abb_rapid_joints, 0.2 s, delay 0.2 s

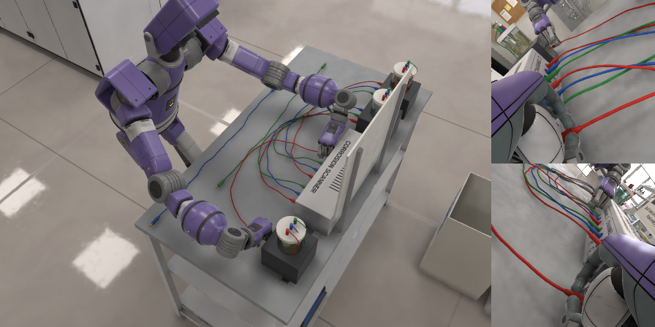R joints 78 26 -15 45 78 -92 -97, 610 -234 31, 17 20 -96, 0 98 21, 0, tips 19 37 105, 19 56 107, 6 45 63, -10 43 56. L joints 79 24 -24 49 83 -88 -88, 610 181 34, 13 -21 -97, -1 98 -21, 0, tips 18 -37 105, 19 -56 107, 7 -45 63, -10 -43 55. Torso joints 433. Base. Camera 1015 -852 1331, -38 51 -78, 82 57 -3
T_ROB_R: MoveAbsJ [78.3,25.9,-15.5,44.9,77.9,-92.0,-96.7], vmax, fine, tool0;
T_ROB_R: g_MoveTo 0.0;
T_ROB_R: Set_thumb [18.7,36.7,105.4];
T_ROB_R: Set_index [18.6,56.4,107.2];
T_ROB_R: Set_middle [6.4,45.2,62.5];
T_ROB_R: Set_ring [-9.8,42.6,56.2];
T_ROB_L: MoveAbsJ [78.6,24.4,-23.7,49.4,82.5,-87.9,-88.3], vmax, fine, tool0;
T_ROB_L: g_MoveTo 0.0;
T_ROB_L: Set_thumb [17.6,-36.8,105.4];
T_ROB_L: Set_index [18.6,-56.5,107.5];
T_ROB_L: Set_middle [6.7,-44.9,62.9];
T_ROB_L: Set_ring [-10.0,-43.4,55.3];
Set_torso [432.6];
Set_base [0.0,0.0,0.0];

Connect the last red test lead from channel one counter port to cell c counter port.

T_ROB_R: MoveAbsJ [76.4,26.6,-14.3,48.6,78.1,-89.8,-97.2], vmax, fine, tool0;
T_ROB_R: Set_thumb [21.1,54.8,96.0];
T_ROB_R: Set_index [24.0,36.6,91.3];
T_ROB_R: Set_middle [6.4,45.3,62.5];
T_ROB_R: Set_ring [-9.8,42.6,56.1];
T_ROB_L: MoveAbsJ [76.5,25.3,-22.9,53.7,82.0,-85.2,-88.3], vmax, fine, tool0;
T_ROB_L: g_MoveTo 0.5;
T_ROB_L: Set_thumb [19.7,-54.8,96.2];
T_ROB_L: Set_index [23.6,-36.5,90.4];
T_ROB_L: Set_middle [6.7,-44.2,63.7];
T_ROB_L: Set_ring [-10.0,-42.5,55.9];
